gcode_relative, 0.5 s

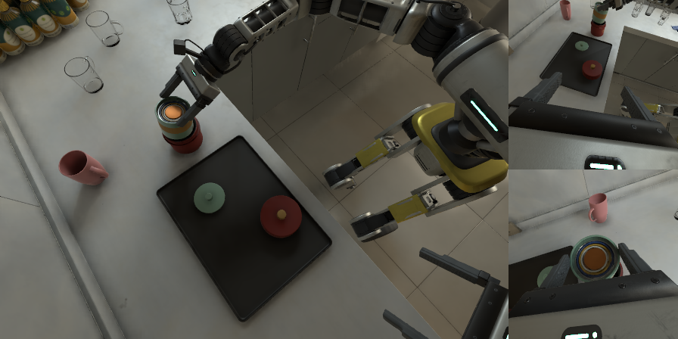R 683 -343 973, 84 13 -52, 16 -99 0, 89. L 423 200 1078, 39 -74 -55, -90 -42 -7, 110. Camera 634 77 1505, -13 -33 -94, -92 39 -1

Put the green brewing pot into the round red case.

T1 G91 G1 X-3.2 Y-5.9 Z-14.9 A0.0 B0.0 C0.0 S78.0
T2 G91 G1 X0.0 Y0.1 Z0.0
